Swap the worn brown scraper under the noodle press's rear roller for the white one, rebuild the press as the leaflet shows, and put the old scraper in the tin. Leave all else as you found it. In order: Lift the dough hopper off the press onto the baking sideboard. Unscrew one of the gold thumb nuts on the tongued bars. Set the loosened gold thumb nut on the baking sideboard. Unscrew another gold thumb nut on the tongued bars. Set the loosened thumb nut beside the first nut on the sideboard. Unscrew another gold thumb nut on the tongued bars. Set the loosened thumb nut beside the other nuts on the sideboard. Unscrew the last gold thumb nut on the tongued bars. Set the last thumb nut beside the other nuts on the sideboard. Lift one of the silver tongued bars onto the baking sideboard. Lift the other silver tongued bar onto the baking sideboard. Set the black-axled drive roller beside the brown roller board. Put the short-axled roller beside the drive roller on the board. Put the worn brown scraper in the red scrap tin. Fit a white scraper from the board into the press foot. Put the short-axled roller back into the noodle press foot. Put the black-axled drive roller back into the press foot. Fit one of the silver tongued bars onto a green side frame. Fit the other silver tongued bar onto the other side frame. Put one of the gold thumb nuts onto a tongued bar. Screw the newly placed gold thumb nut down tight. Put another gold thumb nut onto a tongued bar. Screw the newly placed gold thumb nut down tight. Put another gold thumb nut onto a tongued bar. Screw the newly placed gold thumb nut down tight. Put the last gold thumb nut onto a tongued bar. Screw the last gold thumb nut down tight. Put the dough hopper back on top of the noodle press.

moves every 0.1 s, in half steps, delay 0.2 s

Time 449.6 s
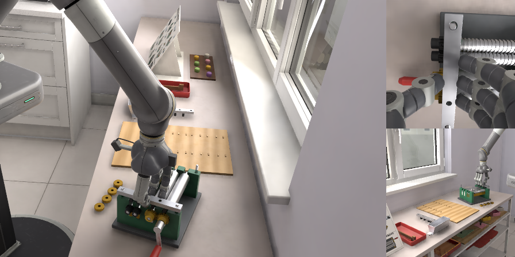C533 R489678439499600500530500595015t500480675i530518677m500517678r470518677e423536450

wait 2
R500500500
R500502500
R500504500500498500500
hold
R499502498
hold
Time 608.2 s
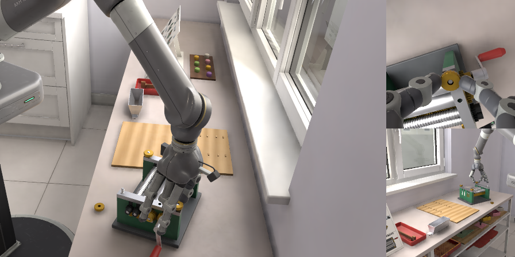C533 R509676433501600500418501442023t500476676i530595676m500522678r470595676e444550482

R500500500501596502500
R501500502501598502500
R500500500498598501500
R498500501498598501500
R498500501500594500500
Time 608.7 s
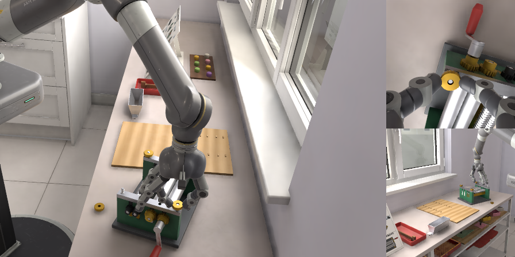C533 R509676433500600499403500524023t500476676i530595676m500521678r470595676e447556493

R500500500500562500500
R500500500500524500500e506514515
hold
hold
R500502500t500508498m500488496
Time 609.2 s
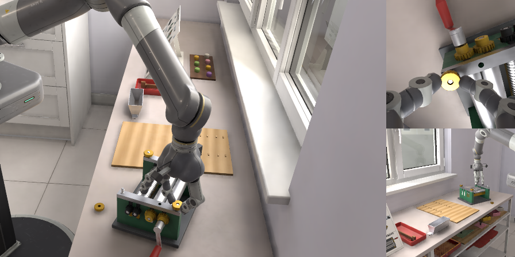C533 R509676433500600500425500566023t500476676i530595676m500521678r470595676e449561498

Rt500503499m500495498
R499502498t500499500m500501500
R499502498500492500500t500498500m500502500
R500502500500456500500t500497500m500503500
R500502500500418500500t500496500m500503500
R499500498500400500500t500494500i500512494m500505500r500512494
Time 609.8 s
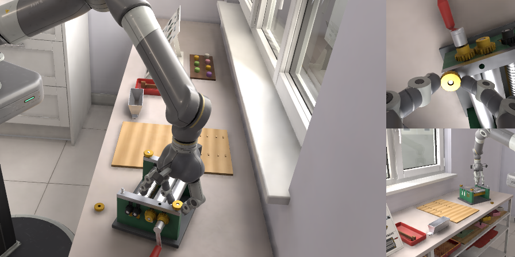C533 R509676433500600500416500554027t500473676i530595676m500524678r470595676e449560497

R500498500500396500500i500517491r500517491
R500498500500398500500t500498500i500520487r500520487
R500498500500398500500i500516489r500516489
R500500500500398500500i500513490r500513490
R500500500500398500500i500509493r500509493
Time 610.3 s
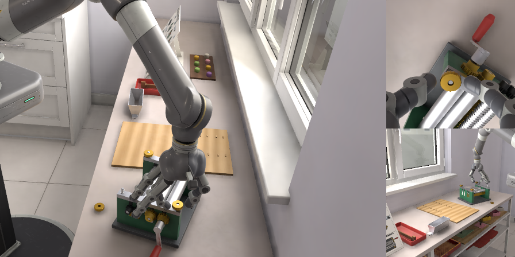C533 R510676433500600499409500459037t500468676i530615665m500529678r470615665e446552486

R500498500500398500500
R500498500502398499500i500503497r500503497
R500500500502398499500
R499500498500398500500i500501499r500501499
R500498500500400500500
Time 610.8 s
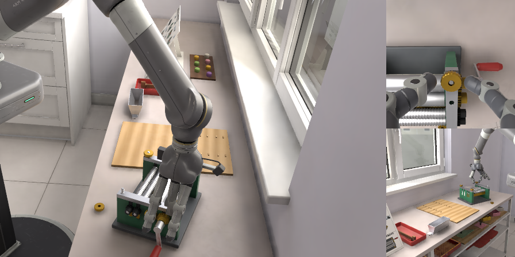C533 R510676434501600500485500401037t500469676i530624657m500529678r470624657e442547475

R500498500500398500500
R500500500500398500500
R500500500501400502500
R500500500501400502500
R500500500502398499500
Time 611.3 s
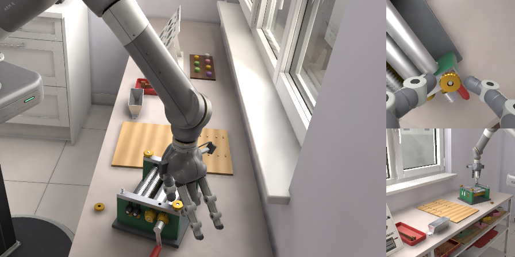C533 R509676434500600500581500441037t500469676i530625657m500529678r470625657e438545465

R498500499502398499500
R498498499500398500500
R500500500500398500500
R500500500500398500500
R500500500500398500500
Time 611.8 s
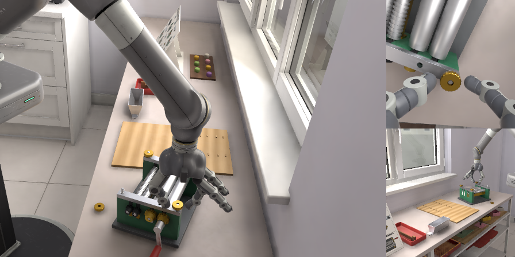C533 R508676434500600500596500527037t500469676i530625657m500529678r470625657e435545455

R500500500500400500500
R500500500500400500500
R500500500500398500500
R500500500500398500500
R500500500501398502500
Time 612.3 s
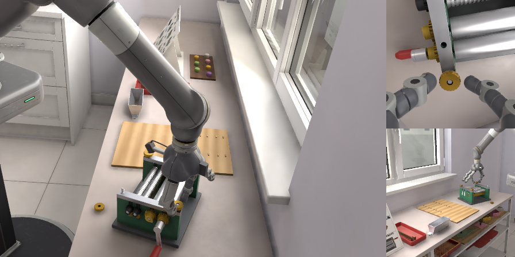C533 R509676433500600500530500595037t500469676i530625657m500529678r470625657e432546445

R500500500500398500500
R500500500500400500500
R499500498500398500500
R500502500500404500500
R500500500500442500500
